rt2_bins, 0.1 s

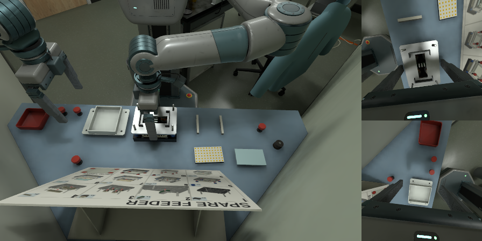R 554 -225 128, 0 1 -100, -100 1 0, 128. L 568 39 57, 0 0 -100, 100 1 0, 128. Base. Camera 921 121 578, -56 1 -83, -1 100 2

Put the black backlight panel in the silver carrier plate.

0 128 128 128 128 128 128 0 128 128 133 128 128 128 1 128 128 128
